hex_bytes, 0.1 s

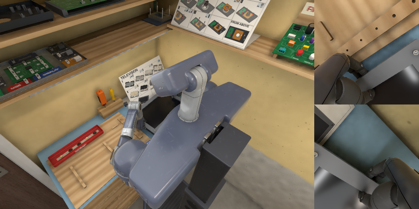R 126 965 1013, -46 69 -56, 47 73 50, 6, tips 17 39 123, 24 61 126, 7 58 125, -10 43 56, -22 42 51. L -100 970 754, 48 71 52, 45 -71 55, 7, tips 15 -35 124, 23 -58 125, 7 -57 124, -10 -44 56, -22 -42 51. Base. Camera 1828, 0 72 69, 100 1 0

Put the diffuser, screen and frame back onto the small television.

800800800800800800FFF8008008008008008008008008008008008008008008007FF8057FD7F97FC80DFF08008008008008008007F680C7FE800800800800800800800800800
